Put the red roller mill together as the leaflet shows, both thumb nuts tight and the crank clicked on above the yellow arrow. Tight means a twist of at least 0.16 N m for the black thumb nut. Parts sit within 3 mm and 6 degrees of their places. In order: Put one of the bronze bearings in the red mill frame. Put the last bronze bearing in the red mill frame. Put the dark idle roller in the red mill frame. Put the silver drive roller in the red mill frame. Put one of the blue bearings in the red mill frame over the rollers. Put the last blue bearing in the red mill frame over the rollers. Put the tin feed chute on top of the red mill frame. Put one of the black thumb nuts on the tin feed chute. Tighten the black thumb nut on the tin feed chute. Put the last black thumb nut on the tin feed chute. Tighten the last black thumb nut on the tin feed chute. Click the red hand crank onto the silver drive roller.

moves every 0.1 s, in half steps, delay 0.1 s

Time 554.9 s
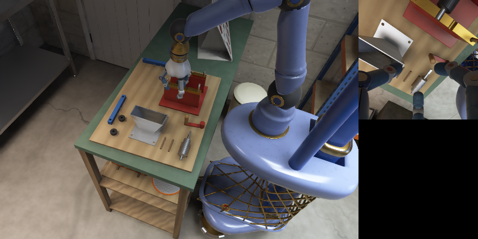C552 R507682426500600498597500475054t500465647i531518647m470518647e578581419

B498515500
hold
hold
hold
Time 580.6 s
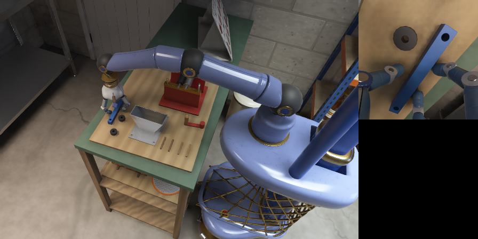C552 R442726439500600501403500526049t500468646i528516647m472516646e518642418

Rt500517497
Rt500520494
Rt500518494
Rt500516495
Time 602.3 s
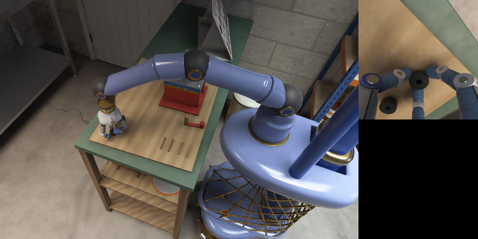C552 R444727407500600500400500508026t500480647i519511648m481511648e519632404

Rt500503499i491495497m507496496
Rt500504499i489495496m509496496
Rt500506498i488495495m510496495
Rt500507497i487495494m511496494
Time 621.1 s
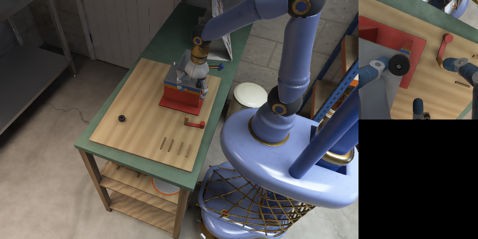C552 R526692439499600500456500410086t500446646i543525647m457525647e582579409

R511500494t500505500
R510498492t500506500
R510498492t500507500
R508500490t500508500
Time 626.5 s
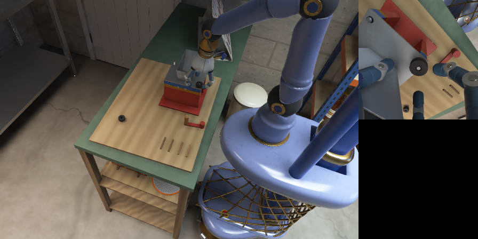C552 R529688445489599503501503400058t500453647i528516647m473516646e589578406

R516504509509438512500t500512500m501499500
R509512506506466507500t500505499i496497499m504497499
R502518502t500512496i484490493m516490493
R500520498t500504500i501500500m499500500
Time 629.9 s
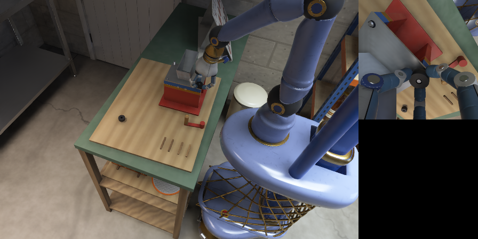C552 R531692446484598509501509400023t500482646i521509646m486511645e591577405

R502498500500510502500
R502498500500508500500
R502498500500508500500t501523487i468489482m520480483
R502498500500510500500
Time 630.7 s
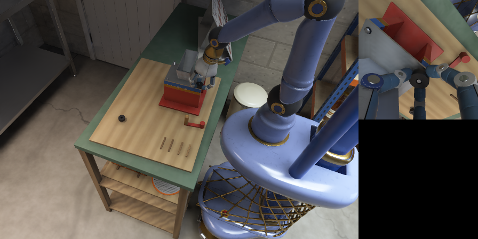C552 R531692446484598512489510401023t500482646i521509646m486511645e591577405

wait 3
Rt501524487i467490482m519478484
Rt501520489i472490485m517481486
R500498500t500509496i487496495m507492495
R500496500t500499500i500500501m500501500
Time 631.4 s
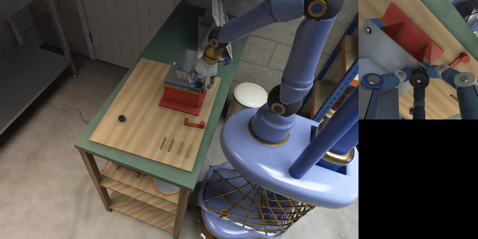C552 R531692446485598511490510401023t500481646i521509646m486510645e591577405

Rt500499500i501501500m499501500
R502494500t500499500m498500500
R502492500t500498499i500501499m498500499
R500488500t500496499i503502499m496501499
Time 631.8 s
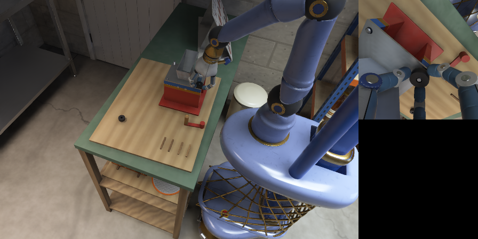C552 R531691446484598512489510401028t500479647i523510647m484512646e592577404

R500474500t500490500i506505500m491504501
R500460500t500492500i505505500m492503501
R506440499i502503500m494502501
R512420497t500499500i499501500m497501501
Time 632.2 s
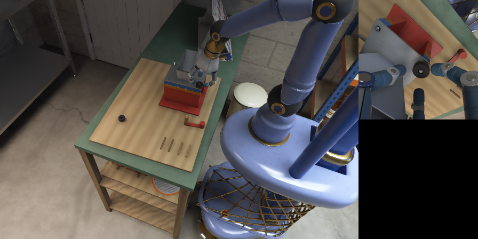C552 R531685446484598512489510401043t500470646i528515646m476515646e595577402

R495406485498508498500
R467404468494520499500
R431428453492528500500
R402458443491534498500
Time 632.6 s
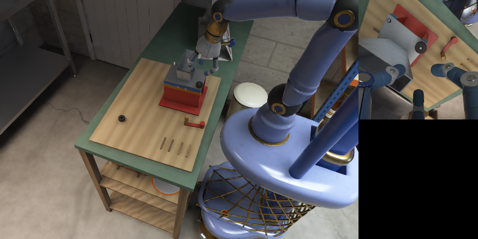C552 R529667443485598511482508402044t500470646i526515646m475515647e603577395

R384482443489538498500
R378494446489542498500
R376500455490544500500
R372502464490546500500
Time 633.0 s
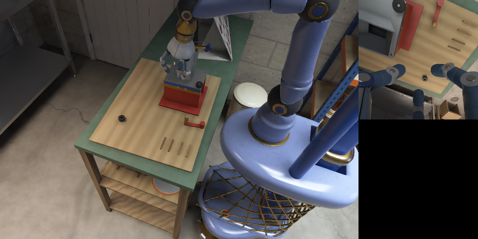C552 R503661430490599508451503413044t500470646i526515646m474515647e588578404

R370504475490546500500
R368506485492548500500
R370514493492546500500
R373528501492544500500
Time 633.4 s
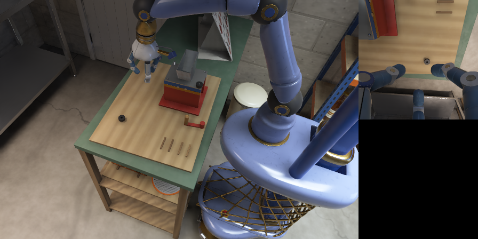C552 R475661425495600505424499435044t500470646i526515646m474515647e562586413

R390560503494544499500
R413592504495540497500
R439614503498536498500
R462624502498530500500
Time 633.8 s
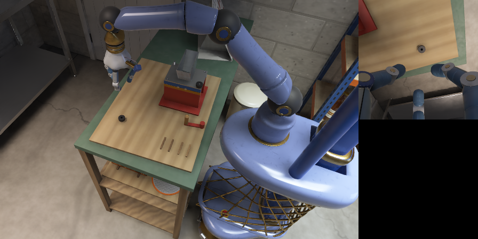C552 R454676426499600501408499461044t500470646i526515646m474515647e537606416

R482626500498520500500
R494624499498510500500
R498606500500504502500
R500582500
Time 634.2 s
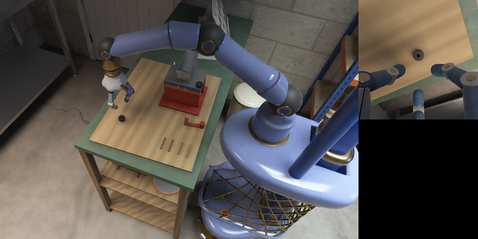C552 R450699426500600500404500473044t500470646i526515646m474515647e528617417

R502552500
R500526500
R500512500
hold
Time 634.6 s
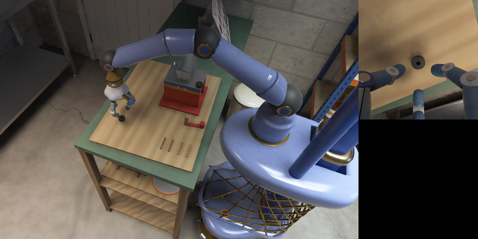C552 R450712426499600500403499474044t500470646i526515646m474515647e526621417

hold
hold
R500516502t500499500i501500500m499500500
R502534502
R502546502
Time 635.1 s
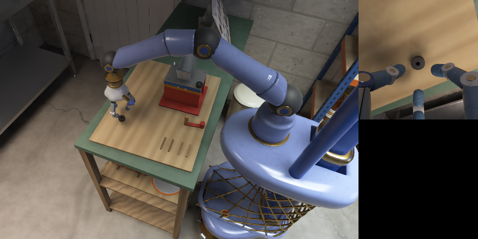C552 R450714426499600501404499474044t500470646i526515646m474515647e526622417

R502548500
R500540500
R500532500
R500520500
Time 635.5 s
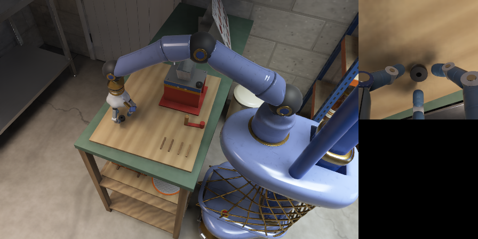C552 R450723426499600500403499474046t500469647i527515646m474515647e524626418

R500510500
R502504500
hold
R500500500
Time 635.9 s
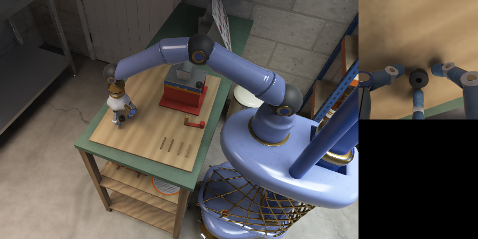C552 R450726426499600501404499474046t500469647i527515646m474515647e523628418

hold
Rt500509500i492496501m508495500
Rt500512500i493496501
Ri492496500m508495500
Ri494497500m505497500
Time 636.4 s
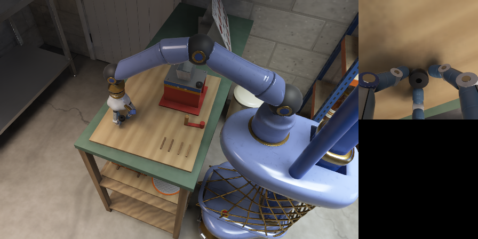C552 R450727426499600501404499474031t500478647i522512647m480512647e523628418

hold
Rt500502500i494497499m504498499
Rt500503500i491495497m506497498
R500500500500500498500t500504499i489494496m508497497
Rt500505498i488494494m509496496
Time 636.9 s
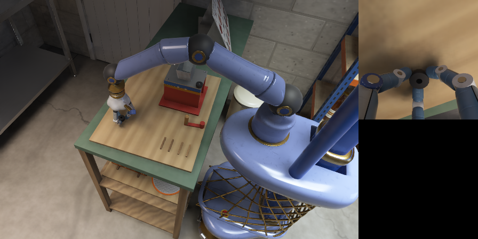C552 R450726426499600501404499474026t500480647i519511648m481510647e523628418

Ri487494494m511496495
Rt500506497m512496495
hold
hold
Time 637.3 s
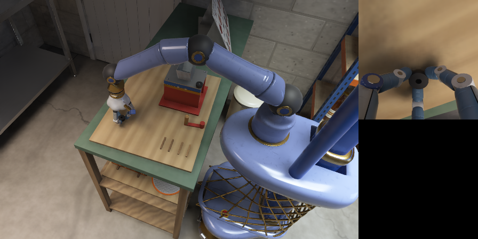C552 R450727426500600500404500474024t500480647i518510647m482510647e523628418

R500494502
R500486502500502500500
R500464500500506500500
R502440500500512500500
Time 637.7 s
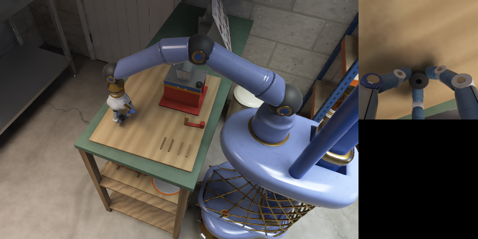C552 R450726426500600500403500474024t500480647i518510647m482510647e523628418

R505410505500524500500
R509390512500538500500
R522382524500552500500
R536384535500562500500
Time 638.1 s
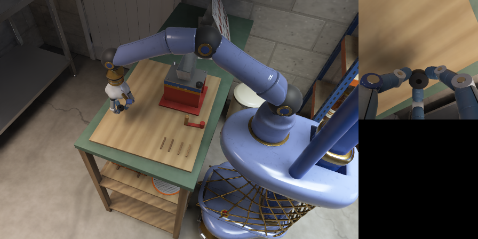C552 R451707427499600501400499492024t500480647i518510647m482510647e528618417

R554396552500570498500
R567414565500574498500
R578438577500576500500
R586458586500578500500
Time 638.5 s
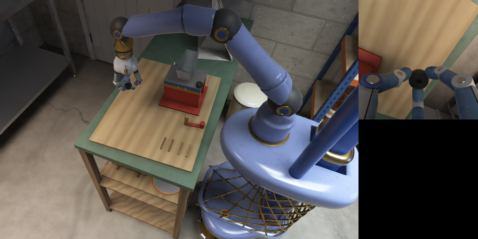C552 R462685438499600501409499541024t500480647i518510647m482510647e539604417

R591476589500576498500
R591490593502574498500
R591498593502570498500
R591502591500564500500
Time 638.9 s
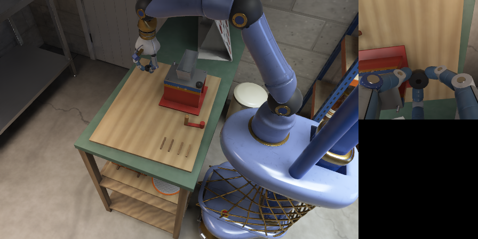C552 R479679454499600501440499580024t500480647i518510647m482510647e551594419

R586504586500554500500
R580506579502544500500
R560512561502530498500
R539516541500518498500
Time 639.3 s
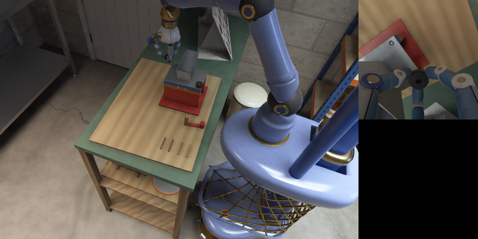C552 R500680475499600502485498599024t500480647i518510647m482510647e558591423

R518518519
R505516505
R500514500502500500500
R500510500
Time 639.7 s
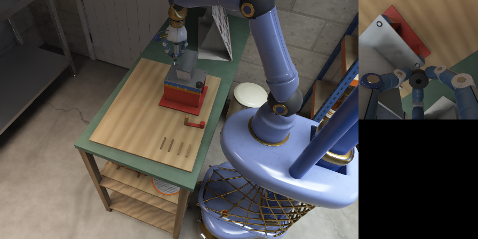C552 R505684481500600501493499600024t500480647i518510647m482510647e558592426

R500506500
hold
hold
hold
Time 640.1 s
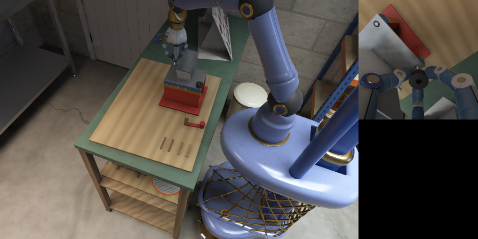C552 R505685481500600502493498600024t500480647i518510647m482510647e558592426

hold
R500500500
R502504500
R502506498
R502506498
R500506500
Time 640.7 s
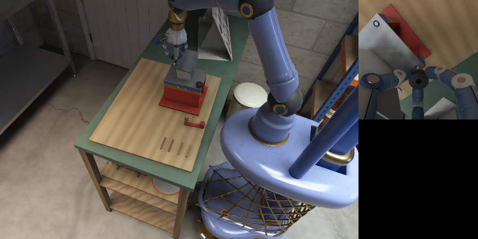C552 R506686480500600502493498600024t500480647i518510647m482510647e558592426

R500508500
R500510500
R500510500
R500510500
